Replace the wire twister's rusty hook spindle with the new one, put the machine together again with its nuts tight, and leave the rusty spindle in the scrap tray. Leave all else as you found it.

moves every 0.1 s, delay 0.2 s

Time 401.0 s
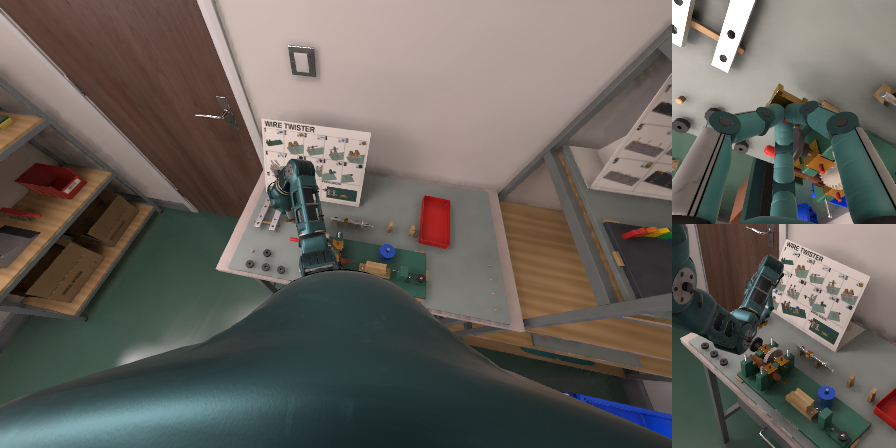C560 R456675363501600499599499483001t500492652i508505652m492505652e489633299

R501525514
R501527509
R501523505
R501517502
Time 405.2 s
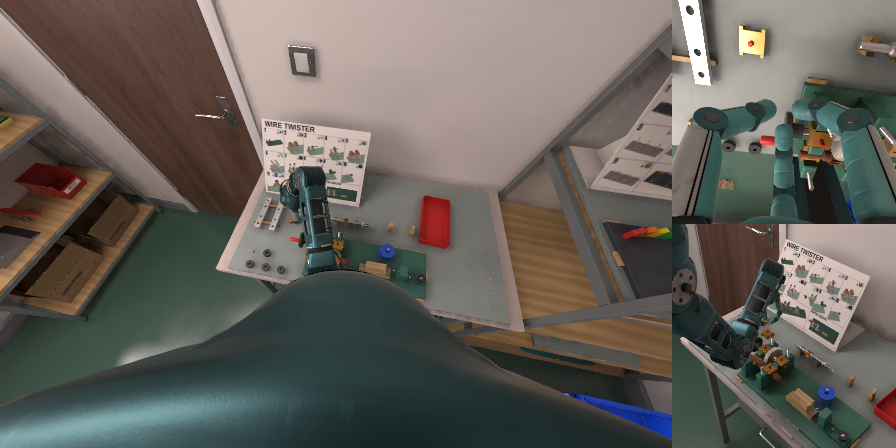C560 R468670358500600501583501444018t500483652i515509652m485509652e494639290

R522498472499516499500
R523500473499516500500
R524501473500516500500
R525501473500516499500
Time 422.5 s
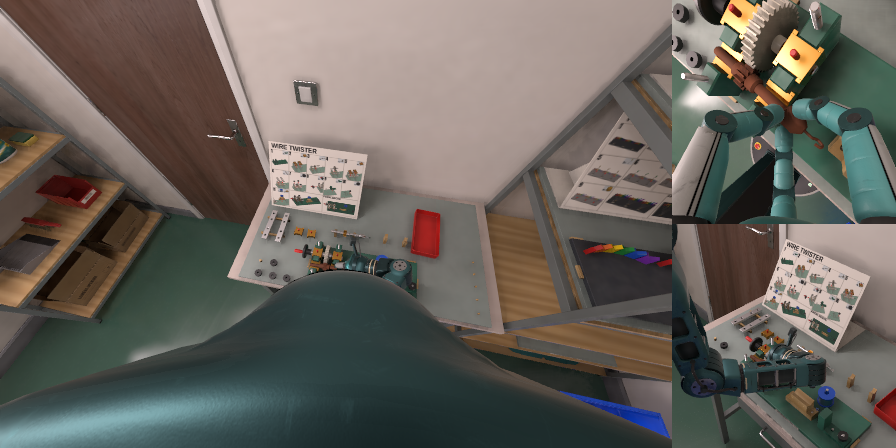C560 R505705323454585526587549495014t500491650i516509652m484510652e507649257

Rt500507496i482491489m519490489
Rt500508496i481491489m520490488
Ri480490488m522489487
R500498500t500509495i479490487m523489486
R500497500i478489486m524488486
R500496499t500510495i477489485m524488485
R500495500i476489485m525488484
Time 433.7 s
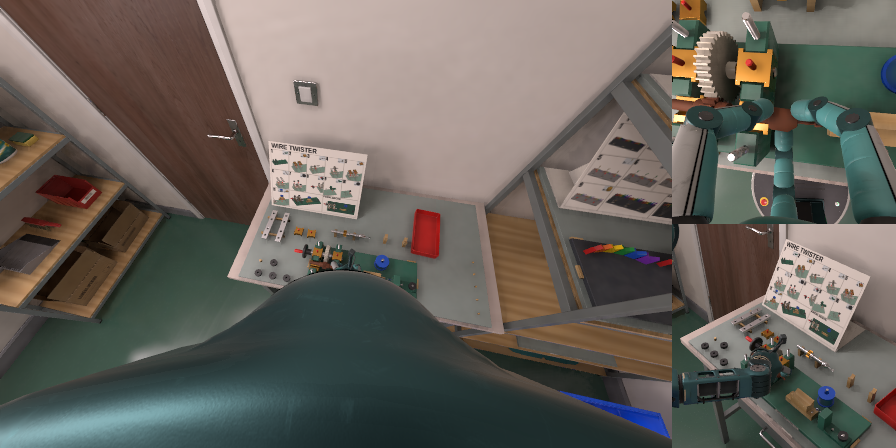C560 R507707323495582558579539452020t500480651i514508651m484509652e487646230

R500497500500499501500i476488485
R500495500i476488485
R501494500501499502500i476488485
R501494499i476488485
R500494499500499502500i476488485
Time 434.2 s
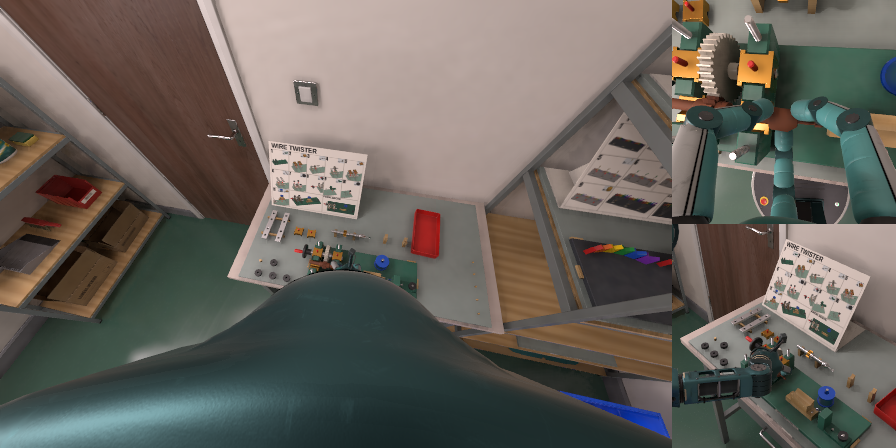C560 R507706323494582558579539453020t500480651i514508651m484509652e487646231

R500494499500499502500i476488485
Ri476488485
R500498500500499501500i476488485
Ri476488485
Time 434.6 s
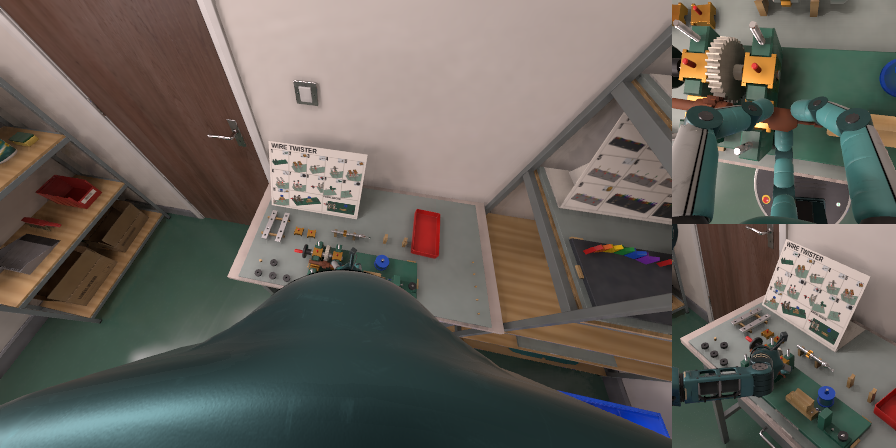C560 R507704323491581558579541454020t500480651i514508651m484509652e487646231

Ri476488485
R500499500i476489485m527485482
R501492499498500502500i476489486m527485482
R503484499496501504500t500519490i476489486m527485482
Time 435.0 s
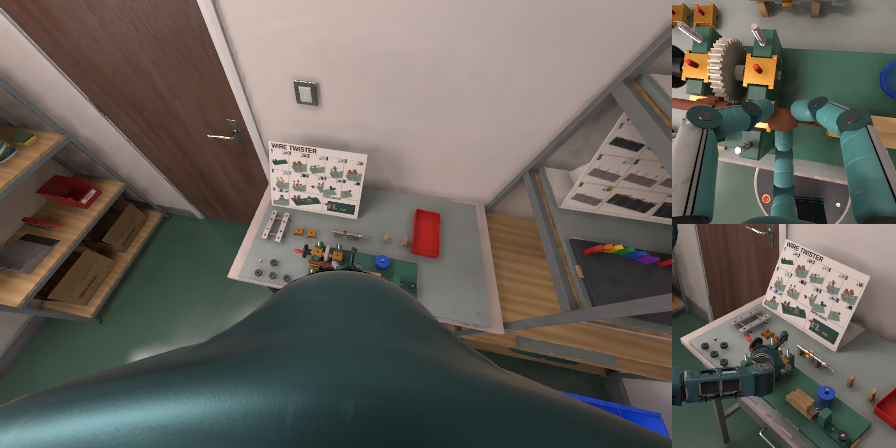C560 R507704323490581558579541455020t500480651i514508651m484509652e487646232

R508478501494501505500i476489486m527485482
R514476503494503505500i476489486m527485482
R523479507495508505500i476489486m527485482
R531485509496512503500i476489486m527485482
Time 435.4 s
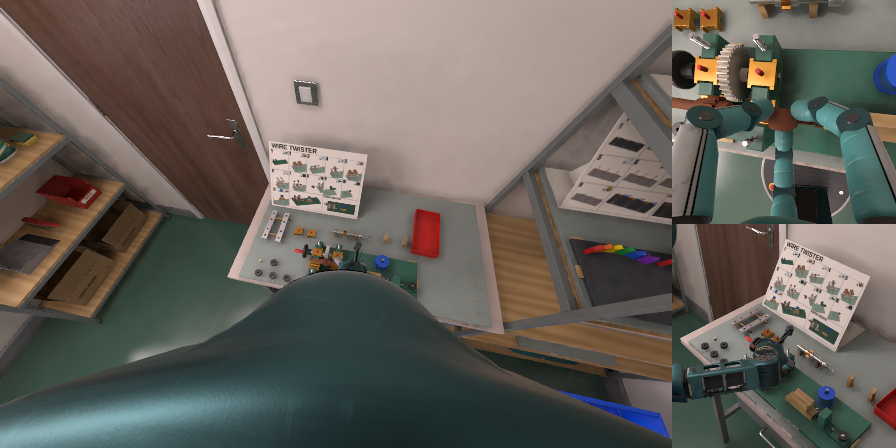C560 R510697323487584552577542451020t500480651i514508651m484509652e488647234

R535489510498515502500i476489486m527485482
R534492510499516501500i476489486m527485482
R533494510499517501500i476489486m527485482
R533496510499517501500i476489486m527485482
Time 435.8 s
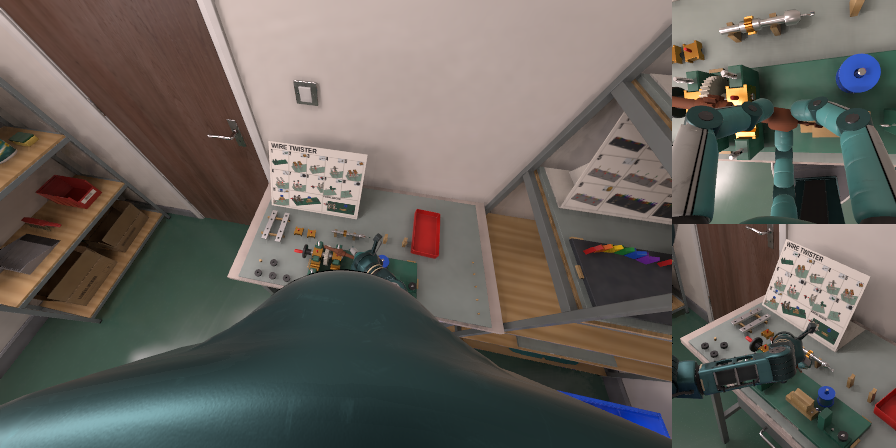C560 R523691327493587550564542436020t500480651i514508651m484509652e491648239

R533498512499516501500i476489486m527485482
R533498513499516501500i476489486m527485482
R532499513499516502500i476490486m527485482
R531500513499516502500i476490486m527485482
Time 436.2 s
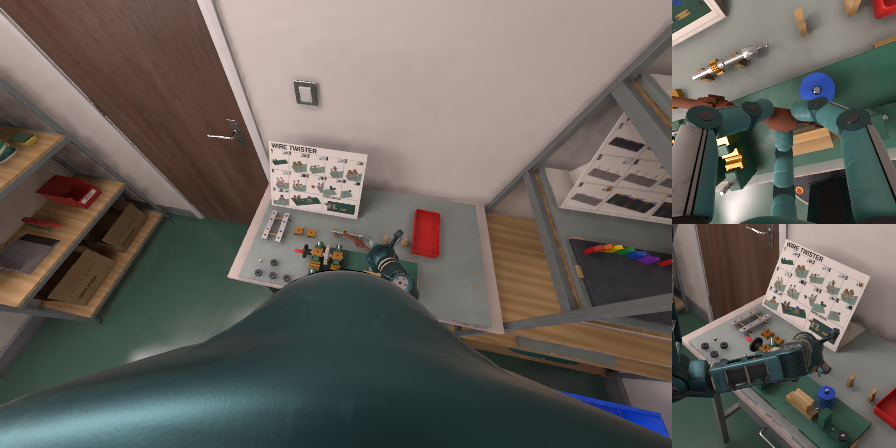C560 R537690332504588548546541421020t500480651i514508651m484509652e495649244

R532499513499516502500i476490486m527485482
R533498512499516502500i476490486m527485482
R533499513499516502500i476490487m527485482
R532500514499516502500i476490487m527485482
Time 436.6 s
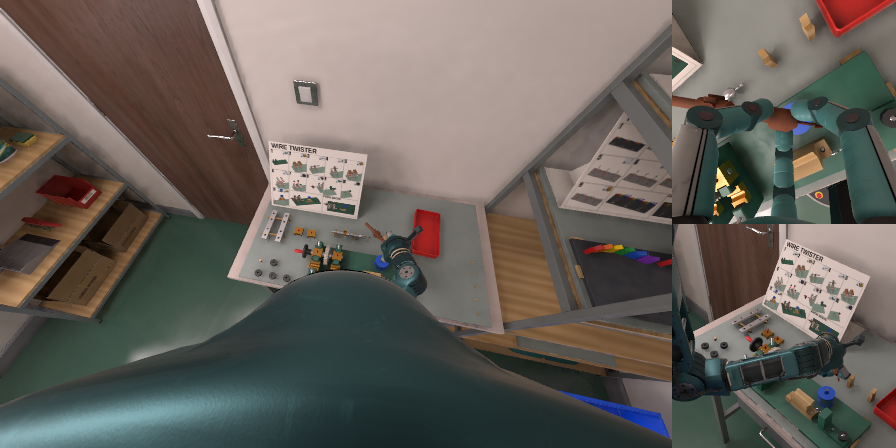C560 R552690338512589544524540412020t500480651i514508651m484509652e501649250

R532500514499516502500i476490487m527485482
R532501514499516502500i476490486m527485482
R532501513499516502500i476490486m527485482
R533501512499516503500i476490487m527485482
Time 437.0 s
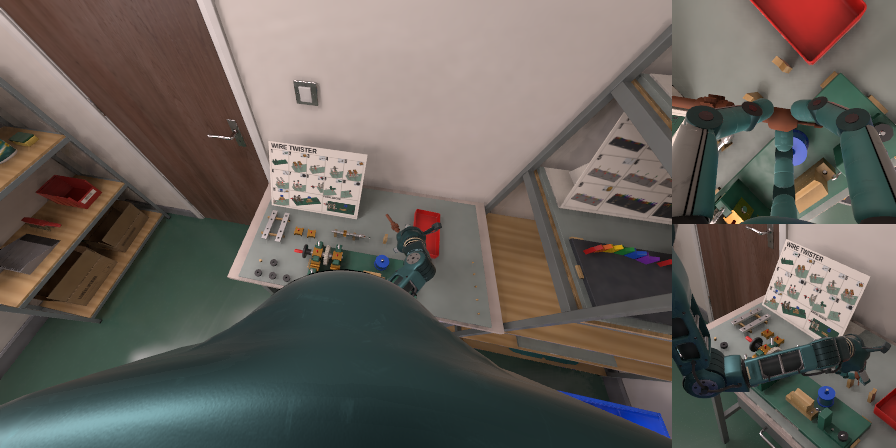C560 R566690344519591538501538408020t500480651i514508651m484509652e508649257

R534502514500516503500i476490487m527485482
R535503515500515504500i476490487m527485482
R535504515500515505500i476490487m527485482
R536505515500515505500i476490487m527485482
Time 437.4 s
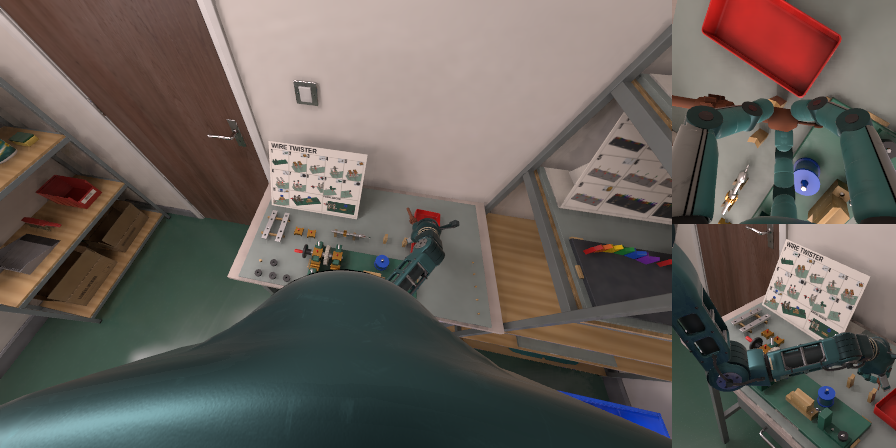C560 R581692350523592531477536410020t500480651i514508651m484509652e517646267

R533507514500514505500i476491487m527485482
R528506512500512505500i476491487m527485482
R522505509500509505500i476491487m527485482
R516503506501507503500i476491487m527485482
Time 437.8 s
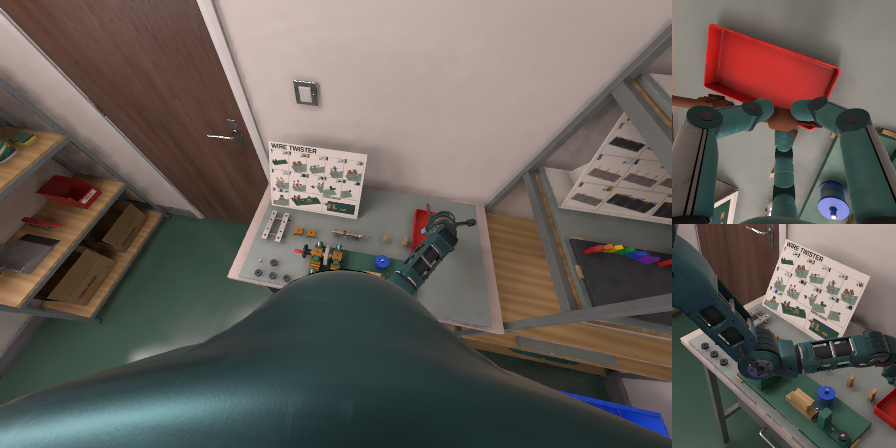C560 R595695357521594526456532416020t500480651i514508652m484509652e529640278

R508501503501504501500i476491487m527485482
R502500500i476491487m527485482
Ri476491487m527485482
R499499499i476491487m527485482
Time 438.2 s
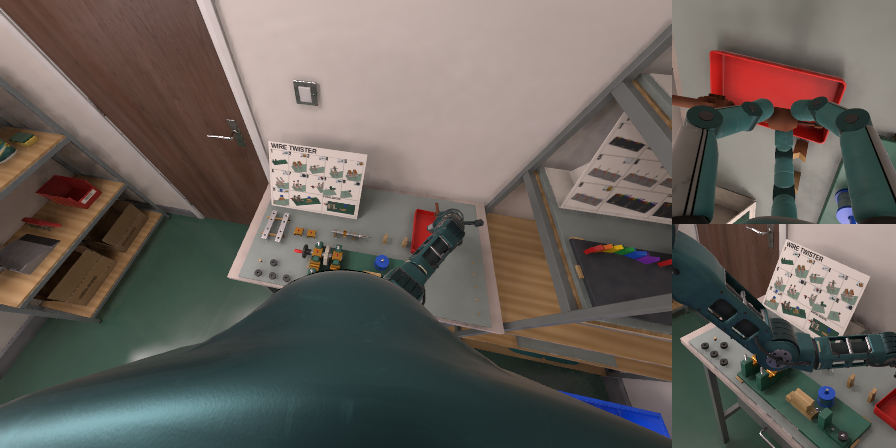C560 R601697359519595524448530420020t500480651i514508652m484509652e535634285

Ri476491487m527485482
R500499500i476491487m527485482
R500501500501500500500i476491487m527485482
R500506500i476491487m527485482e499508500
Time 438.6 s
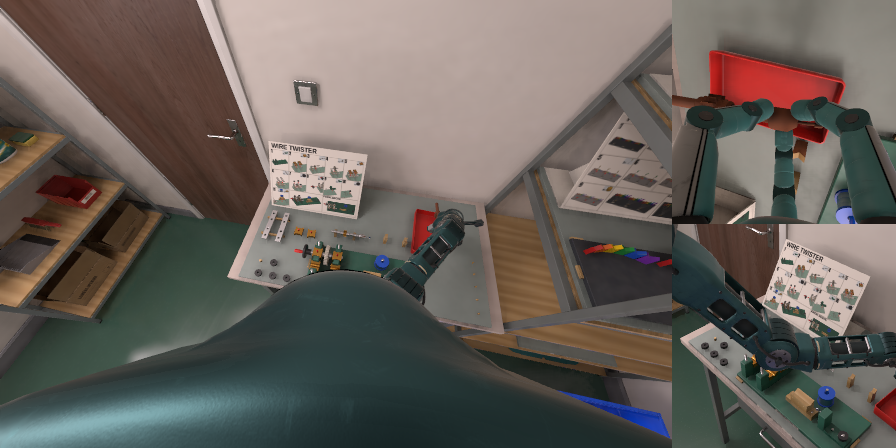C560 R601697359519595524448530420020t500480651i514508652m484509652e536634285

R500514500i476491487m527485482e499517499
R499521500i476491487m527485482e499522500
R500526500i476491487m527485482e500521501
R500524500i476492487e500521501
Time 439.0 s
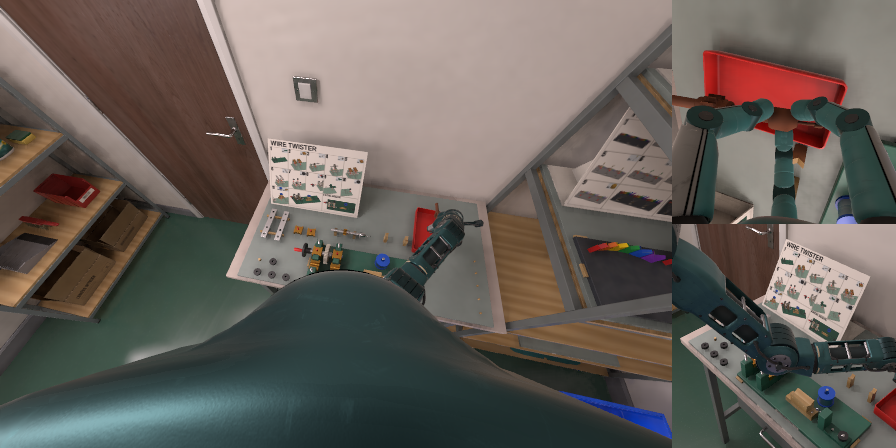C560 R601697359519595524448531421020t500480651i514508652m484509652e536633285

R500521500i476492487m527485482e500521500
R500519500i476492487m527485482e499521500
R499519500i476492487e499521499
R500518500i476492487m527485482e499521499
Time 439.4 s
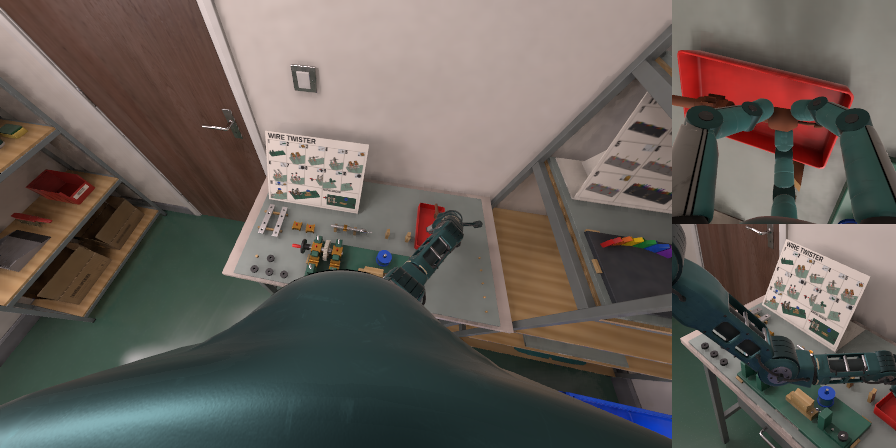C560 R601699359519595524448531420020t500480651i514508652m484509652e536633285

R500517500i476492487e499522499
R500512500i476492487m527485481e498522498
Ri476492487m527485481
Ri476492487m527485481
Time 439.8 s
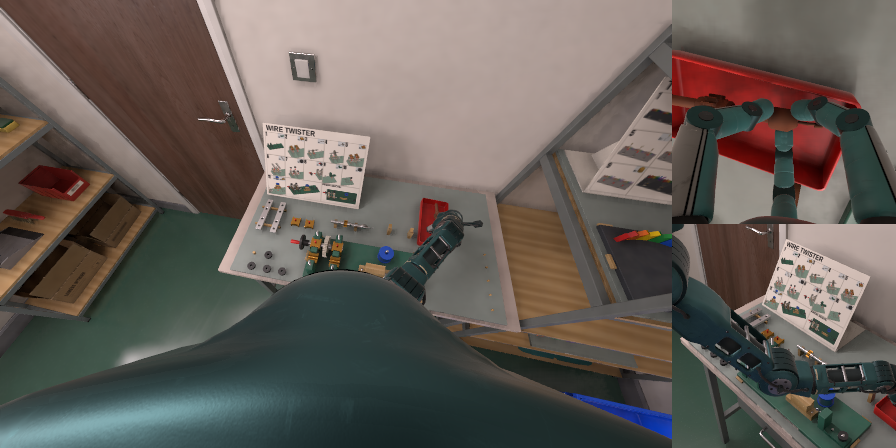C560 R601698359519595524448531421020t500480651i514508652m484509652e536633285

R499499499i476492487m527485482
Ri476492487m527485481
Rt499519489i476492487m527485481
Rt499519489i476492487m527485481
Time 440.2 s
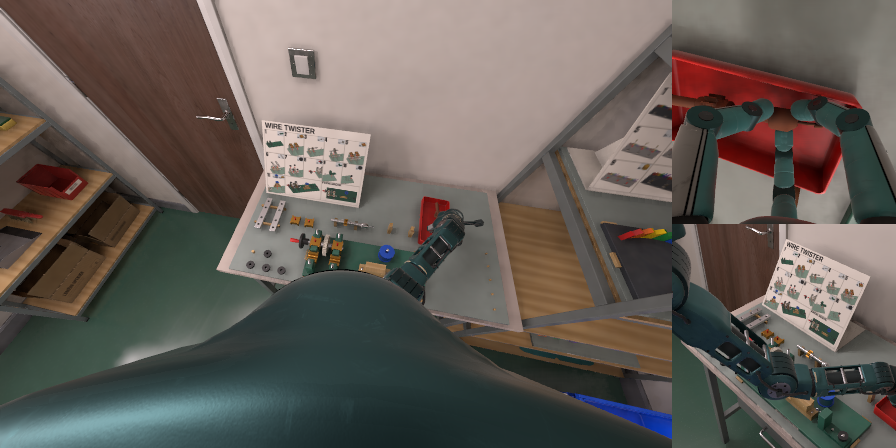C560 R601697359519595524448531421020t500480651i514508652m484509652e536634285

R497503499502500499500i476492487m527485481
R494505498503500499500t499519490i476492487m527486482
R494506498t499519490i476492487m527486482
R497504500502500500500t499519490i476492487m527486482
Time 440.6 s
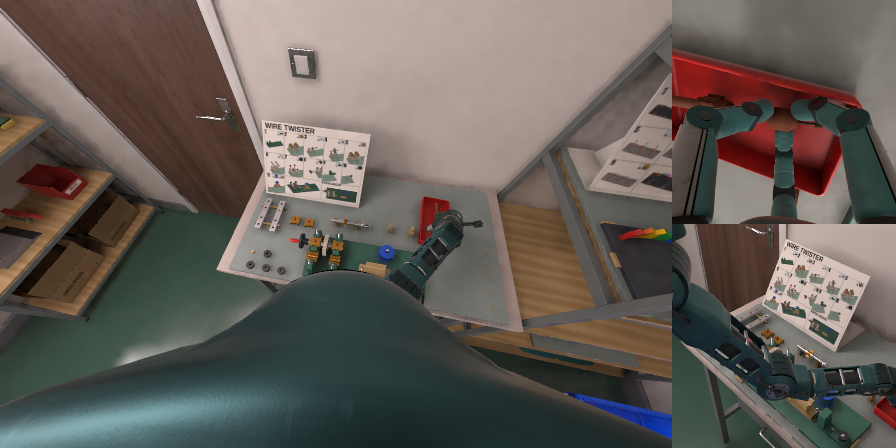C560 R600698359520595525448532421020t500480651i514508652m484509652e535635284

R498504500t499519490i476492487m527486482
R499503500t499519490i476492487m527486482
Rt499519490i476493488m527486482
Rt499519490i476493487m527486482
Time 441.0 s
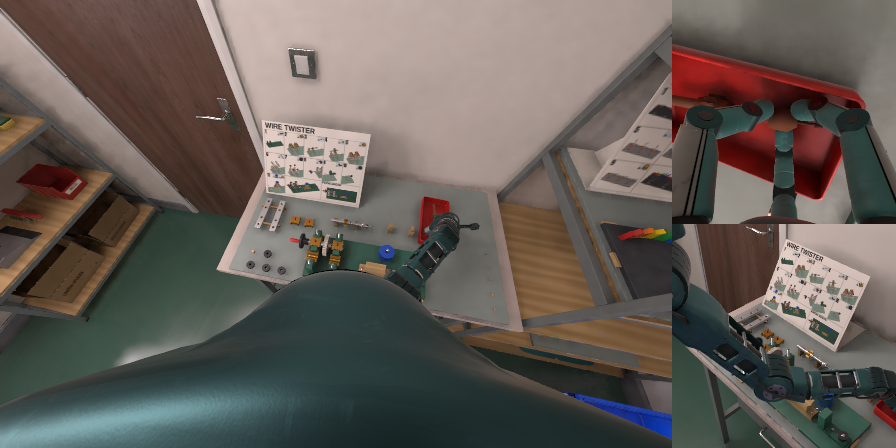C560 R599700359520594527448533421020t500480651i514508652m484509652e534636283

Rt499519490i476493487m527486482
Rt499519490i476493487m527486482
R500501500500500500500t499514493i482493492m521489488
Rt500505498i493498498m508496497
Rt500499500i501500500m499500500
Rt500499500
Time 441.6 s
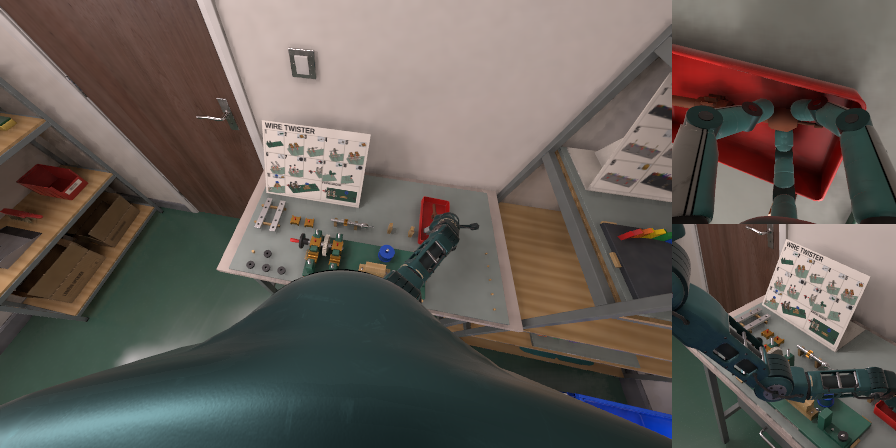C560 R599700359519594527448533421020t500480651i514508652m484509652e534635284

Rt500499500i501501500m498501500
Rt500498499i501501499m498501500
Rm497502500
Ri501501499
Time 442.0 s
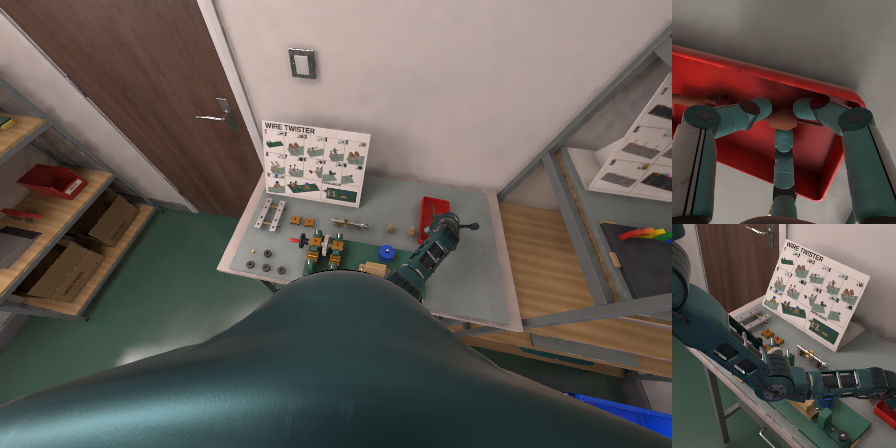C560 R599700359519594527448533421024t500478651i517510652m483510652e534635284

Rt500500501m497502501
Rt500502500
Rm497502501
R500499499t500502500m496502502
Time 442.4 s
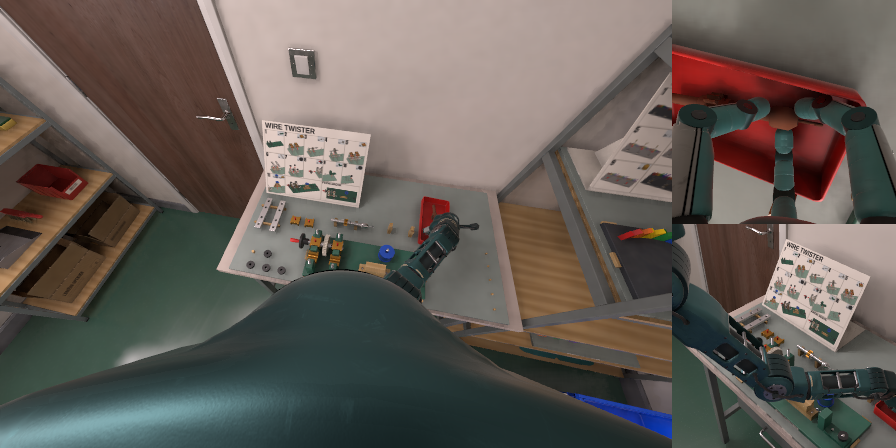C560 R599700359519594527448533421026t500476651i518510651m482510651e534635284

R500496499
R500493500
R500492500m501500500
R501494500t500498501i503502501m499501500
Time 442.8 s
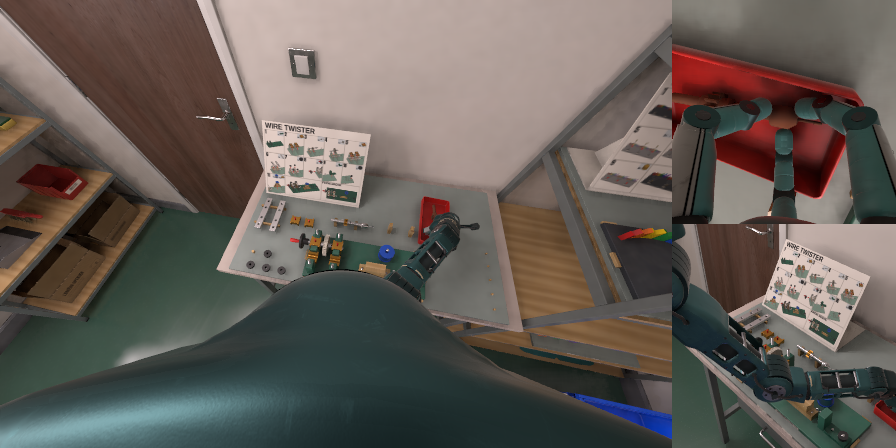C560 R599699359519594527448533421027t500478651i518510651m479512653e534636283

Rt500497501m499501499
Rt500497501i503502501
hold
R500499500
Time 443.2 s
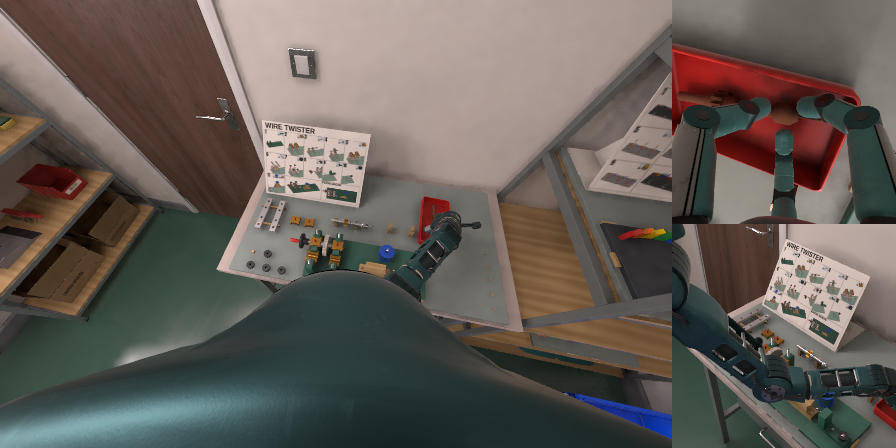C560 R599697359519594527448533421032t500476652i521512652m478512652e534636283

R499493500500499500500t500499500
R498486499500497499500
R495480499500493498500
R491478499499490497500
R485481500499487496500
